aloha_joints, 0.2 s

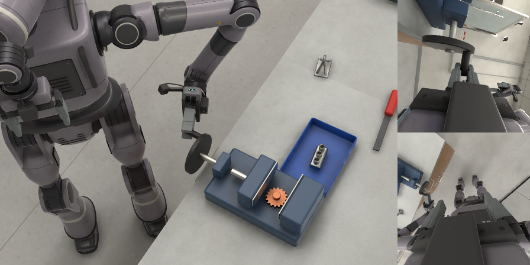R joints 122 -2 -72 71 -63 114 -95, 339 37 445, 0 0 -100, 0 -100 0, 94. L joints 26 89 -118 121 -111 -88 -118, 233 343 111, 94 -32 11, -9 9 99, 18. Torso joints 436. Camera 1112 306 1507, -53 4 -85, 21 97 -9
[0.446, 1.552, -2.064, 2.119, -1.931, -1.535, -2.064, 0.19, 2.128, -0.041, -1.250, 1.247, -1.092, 1.984, -1.659, 1.00, 0.436]

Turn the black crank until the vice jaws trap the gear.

[0.404, 1.470, -2.084, 1.990, -1.912, -1.611, -2.042, 0.16, 2.127, -0.043, -1.251, 1.240, -1.093, 1.985, -1.664, 1.00, 0.436]
